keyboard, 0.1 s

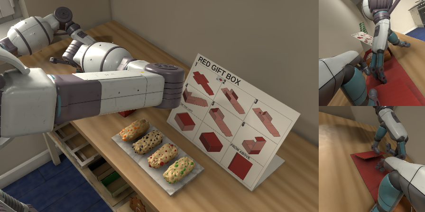R -313 918 1101, -3 99 -12, 17 12 98, 119, tips 21 -35 139, 30 150 139, 6 152 141. L -299 890 1231, 29 93 -21, -76 36 54, 28, tips 23 -24 135, 25 -90 135, 8 -54 93. Base. Camera 938, 0 68 73, 100 0 0

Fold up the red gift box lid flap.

L> a8 r12 w7 z5
